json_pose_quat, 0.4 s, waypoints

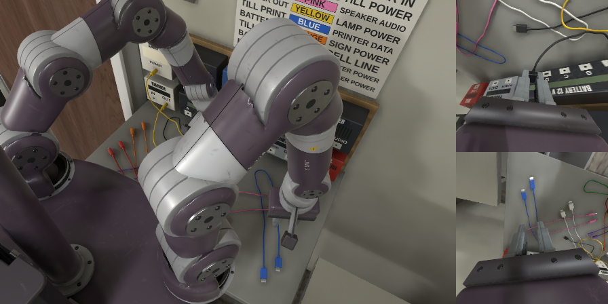R 269 -283 210, 13 6 -99, -42 91 0, 24. L 490 -9 132, 30 -18 -93, 50 87 -1, 16. Base. Camera -130 -312 896, 57 26 -78, 48 -87 6
{"right": {"position": [0.269, -0.283, 0.210], "rotation": [0.070, -0.217, 0.974, 0.015], "gripper": 0.024}, "left": {"position": [0.490, -0.009, 0.132], "rotation": [0.173, 0.254, 0.950, -0.049], "gripper": 0.016}, "base": [0.000, 0.000, 0.000]}

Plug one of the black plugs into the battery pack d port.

{"right": {"rotation": [0.070, -0.217, 0.974, 0.016]}, "left": {"position": [0.506, 0.002, 0.093], "rotation": [0.180, 0.046, 0.983, -0.010], "gripper": 0.000}}
